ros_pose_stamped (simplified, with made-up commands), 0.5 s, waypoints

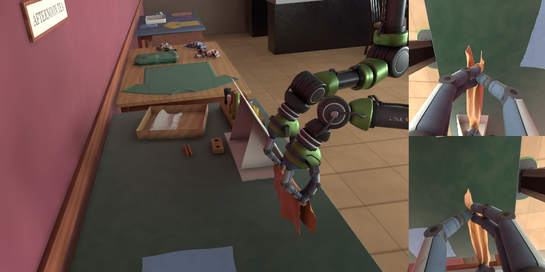R 440 -96 168, -1 1 -100, -100 6 1, 0, tips 0 -16 143, 12 -2 143, -12 -5 144. L 450 88 169, -1 1 -100, 100 -6 -1, 0, tips 0 6 143, 12 -2 146, -12 -5 143. Base. Camera 759 883 743, -8 -90 -42, -99 12 -7
right_pose: {position: {x: 0.4399, y: -0.0960, z: 0.1676}, orientation: {x: 0.686, y: -0.727, z: -0.008, w: 0.002}}
right_gripper: {position: 0.0000}
right_thumb: {thumb_x: 0.0000, thumb_y: -0.0156, thumb_z: 0.1427}
right_index: {index_x: 0.0115, index_y: -0.0016, index_z: 0.1432}
right_middle: {middle_x: -0.0115, middle_y: -0.0046, middle_z: 0.1443}
left_pose: {position: {x: 0.4504, y: 0.0876, z: 0.1689}, orientation: {x: -0.727, y: -0.687, z: 0.003, w: 0.007}}
left_gripper: {position: 0.0000}
left_thumb: {thumb_x: 0.0000, thumb_y: 0.0065, thumb_z: 0.1426}
left_index: {index_x: 0.0115, index_y: -0.0016, index_z: 0.1465}
left_middle: {middle_x: -0.0115, middle_y: -0.0048, middle_z: 0.1430}
base: {forward: 0.0000, left: 0.0000, turn_left: 0.000}

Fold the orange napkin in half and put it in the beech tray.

right_pose: {position: {x: 0.4383, y: -0.0916, z: 0.1687}, orientation: {x: 0.686, y: -0.727, z: -0.005, w: 0.004}}
right_thumb: {thumb_x: 0.0000, thumb_y: -0.0046, thumb_z: 0.1377}
right_index: {index_x: 0.0115, index_y: -0.0074, index_z: 0.1395}
right_middle: {middle_x: -0.0115, middle_y: -0.0143, middle_z: 0.1387}
left_pose: {position: {x: 0.4490, y: 0.0919, z: 0.1691}, orientation: {x: -0.727, y: -0.687, z: 0.005, w: 0.005}}
left_thumb: {thumb_x: 0.0000, thumb_y: -0.0058, thumb_z: 0.1366}
left_index: {index_x: 0.0115, index_y: 0.0142, index_z: 0.1382}
left_middle: {middle_x: -0.0115, middle_y: -0.0005, middle_z: 0.1409}
base: {forward: 0.0565, left: -0.0310, turn_left: 0.000}
